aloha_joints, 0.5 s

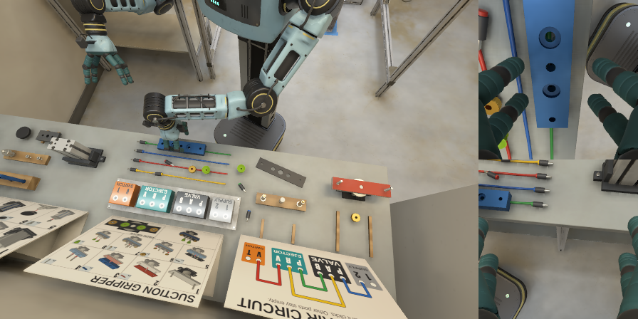R joints -12 35 22 131 59 -83 74, 447 -302 216, 58 34 -74, 50 -87 0, 112, tips 19 -66 131, 19 66 131, -19 66 131, -19 -66 131. L joints 41 -5 -53 69 29 -99 75, 465 -35 59, 0 1 -100, -92 -40 0, 55, tips 19 36 131, 19 -36 131, -19 -36 131, -19 36 131. Torso joints 761. Base. Camera 616 373 803, -26 -22 -94, -55 84 -4
[0.721, -0.080, -0.917, 1.211, 0.513, -1.735, 1.304, 0.50, 0.019, 0.036, 0.131, 0.019, -0.036, 0.131, -0.019, -0.036, 0.131, -0.019, 0.036, 0.131, -0.206, 0.618, 0.386, 2.293, 1.031, -1.441, 1.284, 1.00, 0.019, -0.066, 0.131, 0.019, 0.066, 0.131, -0.019, 0.066, 0.131, -0.019, -0.066, 0.131, 0.761, 0.000, 0.000, 0.000]

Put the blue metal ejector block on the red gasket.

[0.715, -0.093, -0.917, 1.105, 0.505, -1.645, 1.270, 0.50, 0.019, 0.036, 0.131, 0.019, -0.037, 0.131, -0.019, -0.036, 0.131, -0.019, 0.037, 0.131, -0.206, 0.618, 0.386, 2.293, 1.031, -1.441, 1.284, 1.00, 0.019, -0.066, 0.131, 0.019, 0.066, 0.131, -0.019, 0.066, 0.131, -0.019, -0.066, 0.131, 0.761, 0.000, 0.000, 0.000]
